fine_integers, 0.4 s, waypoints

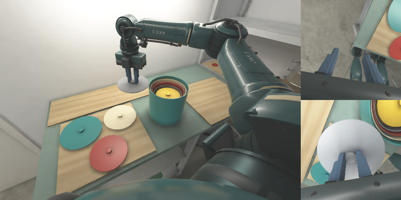R 518 -249 227, 0 0 -100, -83 -56 -1, 22. L 420 274 282, 0 0 -100, 0 -100 0, 50. Base. Head -35 42. Camera 98 -48 522, 61 -43 -67, -57 -82 0
51800,-24852,22707,-27667,14744,-31,2234,42046,27371,28196,31386,-25,-28,5047,0,0,0,-6098,7333

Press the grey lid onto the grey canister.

49991,-36075,23329,-26667,16638,26,20,42048,27388,28179,31392,-24,-29,5047,-3,12,1,-6092,7331
